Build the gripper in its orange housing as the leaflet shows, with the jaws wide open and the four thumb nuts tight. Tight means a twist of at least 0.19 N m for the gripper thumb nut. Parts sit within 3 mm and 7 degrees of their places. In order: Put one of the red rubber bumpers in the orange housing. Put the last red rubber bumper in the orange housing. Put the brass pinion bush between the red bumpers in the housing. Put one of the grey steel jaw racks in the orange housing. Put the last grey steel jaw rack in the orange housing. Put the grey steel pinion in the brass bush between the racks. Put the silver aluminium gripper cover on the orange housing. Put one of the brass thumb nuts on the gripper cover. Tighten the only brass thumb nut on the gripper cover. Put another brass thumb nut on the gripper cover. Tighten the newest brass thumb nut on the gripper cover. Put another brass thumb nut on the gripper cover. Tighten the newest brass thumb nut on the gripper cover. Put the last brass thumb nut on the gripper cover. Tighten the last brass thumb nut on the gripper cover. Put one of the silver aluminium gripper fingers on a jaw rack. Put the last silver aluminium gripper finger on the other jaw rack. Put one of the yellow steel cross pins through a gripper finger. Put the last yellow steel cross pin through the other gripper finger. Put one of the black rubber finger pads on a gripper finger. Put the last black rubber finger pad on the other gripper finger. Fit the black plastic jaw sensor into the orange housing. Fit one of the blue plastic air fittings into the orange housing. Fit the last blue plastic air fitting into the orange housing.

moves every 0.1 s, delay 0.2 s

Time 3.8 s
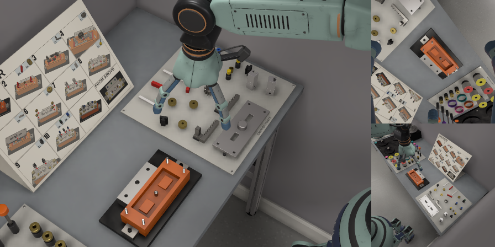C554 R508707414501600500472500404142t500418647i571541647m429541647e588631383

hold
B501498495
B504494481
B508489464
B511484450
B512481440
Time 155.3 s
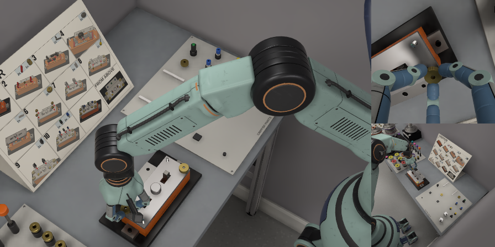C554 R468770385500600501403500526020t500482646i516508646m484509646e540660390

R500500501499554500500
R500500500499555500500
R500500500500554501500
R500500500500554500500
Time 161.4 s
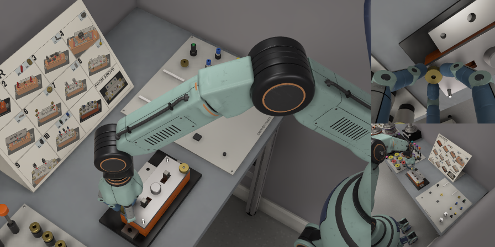C554 R468770385500600500599500488021t500482648i516509648m483510647e540660390

Rt500509495i488493493m511493494
R500500500500507500500
R500499500500519500500
R500499500500533500500
R500500500500545500500
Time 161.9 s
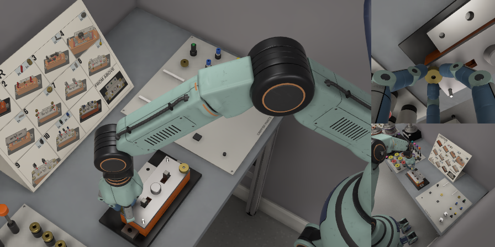C554 R468770385501600500597499475020t500483646i516509647m484509646e540661390

R500500500500552500500
R500499500500555500500
R500499500500556500500
R500499499500556500500
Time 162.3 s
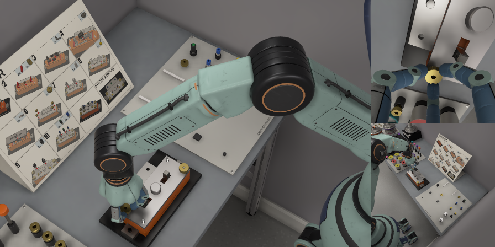C554 R468771385501600500554500416020t500483646i516509647m484509646e540661390

R500499499500555500500
R500500500500555500500
R500500500500556500500
R500499500499555500500
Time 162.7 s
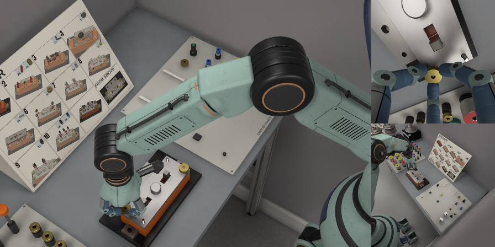C554 R468771385501600500484500401020t500482647i516508647m485509646e540661390

R500499500499555500500
R500499500500556500500
R500499499500556500500
R499499499500555500500
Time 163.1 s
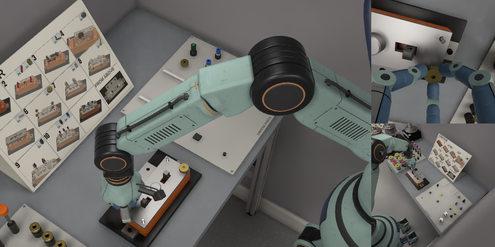C554 R468771385501600500411500454020t500482647i516508647m485509646e540660390

R499499500500556500500
R500499500500555500500i489495495
R500499500500555501500
R500499500500556500500
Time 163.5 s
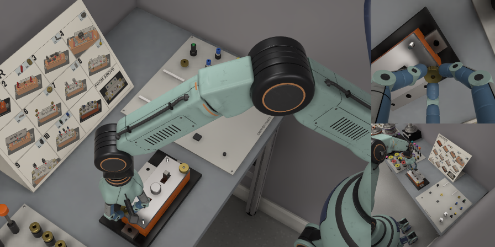C554 R468771385501600500406501534020t500482647i516508646m484509646e540660390

R500499500500556500500
R499499500500556500500
R500499500500554500500
R500499500500555501500
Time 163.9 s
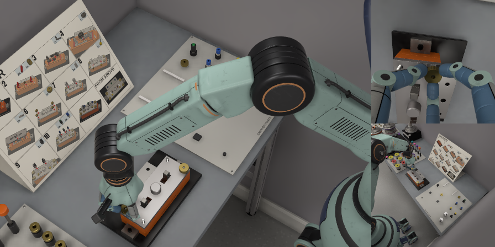C554 R468771385501600500462500593020t500482647i515509647m484509646e540660390

R500499500500556501500
R500499500500555500500
R500499500500555500500
R500499500500555500500
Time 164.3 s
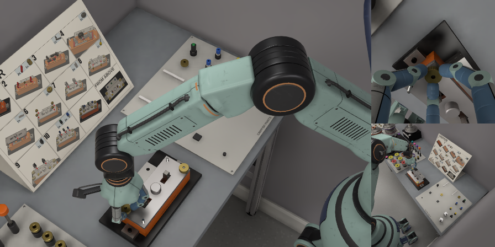C554 R468771385500600500543499590020t500482647i515509647m484509646e540660390

R500499500500550500500
R500499500500540500500
R500499500500526500500
R500499500500511500500
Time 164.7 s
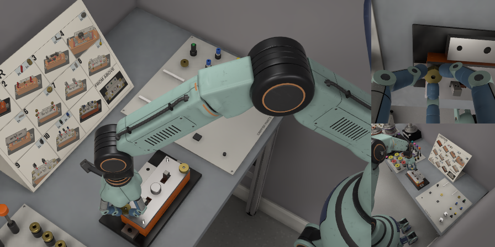C554 R468771385501600500592499538020t500483647i515509647m484509646e540661390

R500499500500503500500
hold
hold
hold
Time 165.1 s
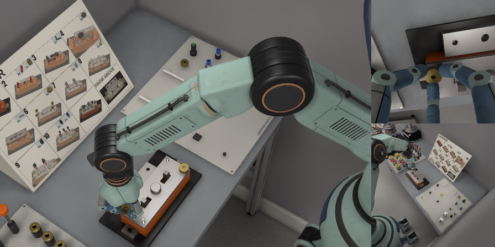C554 R468771385501600500596499529020t500482647i516509647m484509647e540661390

hold
R500498500
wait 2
Rt500506497i492495496m508495496
Rt500502499i497498499m503498499
Rt500499500i501501500m499501500
Rt500497500i503502500m497502500
Rt500497500
hold
R500500500500498500500
R500498500500487500500
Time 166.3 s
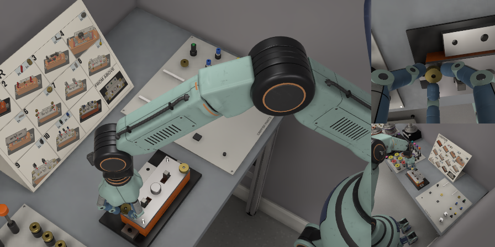C554 R468770385500600500596499529026t500479647i518511647m481511647e540660390

R500496500500474500500
R501497500500460500500
R501499500500451500500
R500500500500445500500
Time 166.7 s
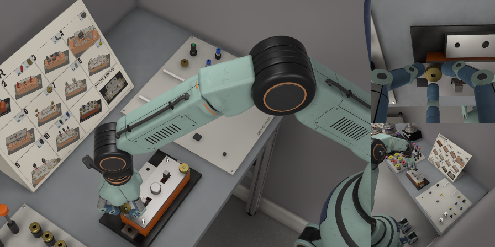C554 R467769385500600500584500554027t500479647i519511647m481511647e541660390

R500500500500445500500
R500500500500445500500
R500500500500444500500
R500500500500445500500
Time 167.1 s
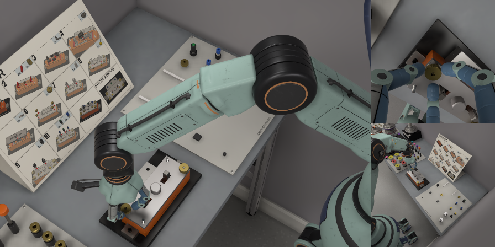C554 R468769385500600500519500598027t500479647i519511647m481511647e541660390

R500500500500445500500
R500500500500445500500
R500500500500444500500
R500500500500444500500
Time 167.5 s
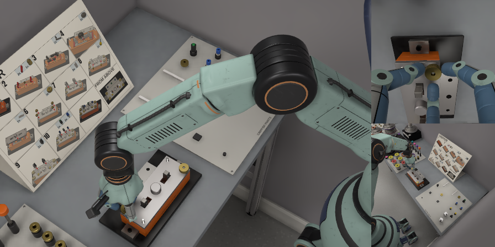C554 R468769385500600500441500581027t500479647i519511647m481511647e541659390

R500500500500445500500
R500500500501445500500
R500500500501445500500
R500500500500445500500
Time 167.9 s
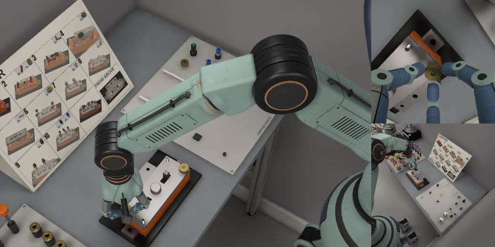C554 R468769385500600500400500510027t500479647i519511647m481511647e541659390

R499500500500445500500
R499500500500445500500
R500500500500445500500
R501500500501445500500
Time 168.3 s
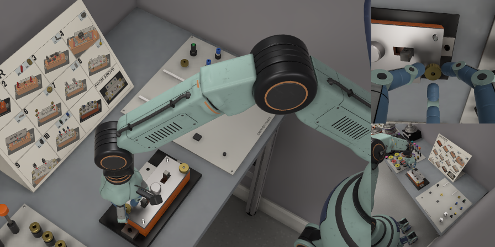C554 R467769385500600500426500433027t500479647i519511647m481511647e541660390

R500500500501444500500
R500500500500445500500
R500500500500446500500
R500500500500445500500
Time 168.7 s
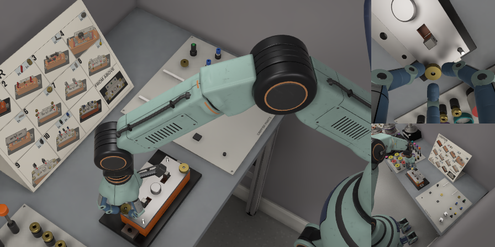C554 R468769385500600500490500400027t500479647i519511647m481511647e541660390

R500500500500444500500
R500500500501445500500
R500500500501447500500
R500502500500455500500
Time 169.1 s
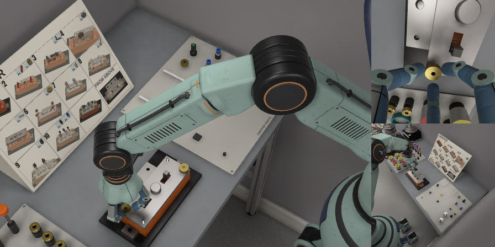C554 R468769385501600500574499432027t500479647i519511647m481511647e541660390

R500504500500466500500
R500504500500482500500
R500501500500494500500
R500500500
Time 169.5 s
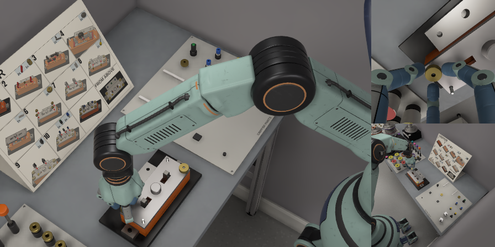C554 R468770385501600501599499486027t500479647i519511647m481511647e540660390

hold
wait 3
R500501500
hold
hold
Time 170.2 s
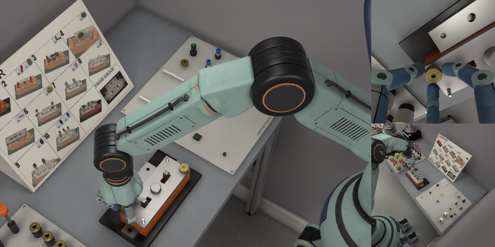C554 R468770385501600501599499488027t500479647i519511647m481511647e540661390

hold
Rt500505500i495497500m505497500
hold
Rt500505500i495497500m505497500
Rt500502499i497498498m502499499
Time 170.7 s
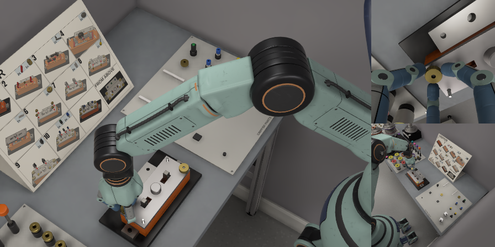C554 R468770385501600501599499488022t500482647i517510648m483510647e540661390

Rt500505497i493496496m506496496
Rt500508496i489493494m510494494
R500500500500507500500t500509496i488493494m512493494
R500499500500519500500t500507497i490494495m509495496
R500499500500533500500t500506498i491495496m507496497
R500500500500545500500i491496496
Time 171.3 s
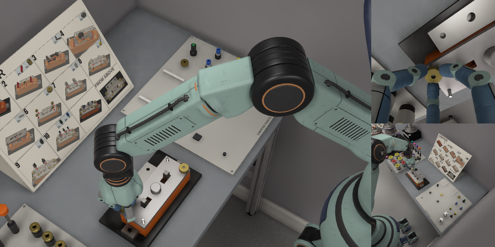C554 R468771385501600501598499480019t500483646i516509647m485509646e540661390

R500500500500552500500t500507497m508495496
R500500500500555500500i489495495m509494496
R500500500500555500500t500508496i488494494m510493495
R500500500500556500500t500509496i487494494
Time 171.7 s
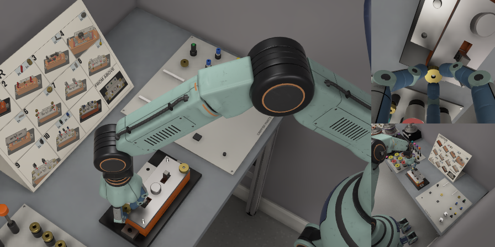C554 R468771385501600500563500423020t500483647i516509647m485509646e540661390

R500500500500555500500
R500499499500556500500
R500499499500556500500
R500500500500556500500
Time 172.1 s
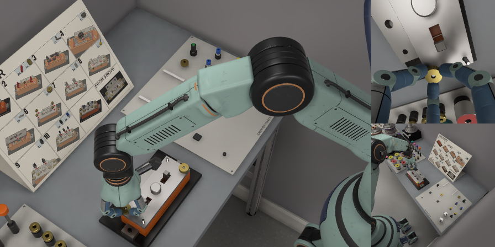C554 R468771385501600500485500401019t500483646i516509647m485509646e540661390

R500500500500555501500
R500500500500556501500
R499500500499555500500
R499500500499555500500
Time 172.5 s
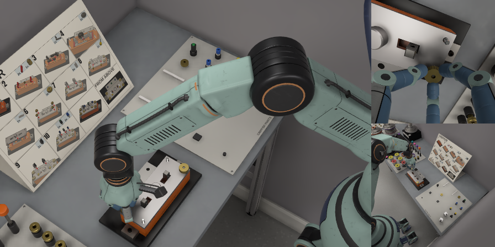C554 R468771385500600500417500445019t500483647i515509647m484509647e540660390

R499500500500555500500
R500500500500556500500
R500500500500555500500
R499500500500555500500
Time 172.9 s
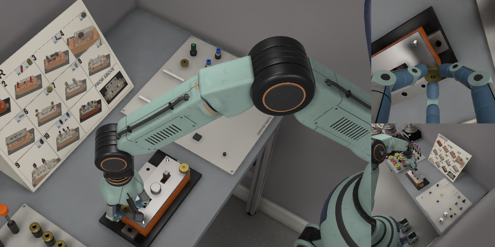C554 R468771385500600500401500514019t500482647i515509647m484509647e540661390

R499500500500555500500
R500500500500556500500
R500500500500555500500
R500500500500555501500
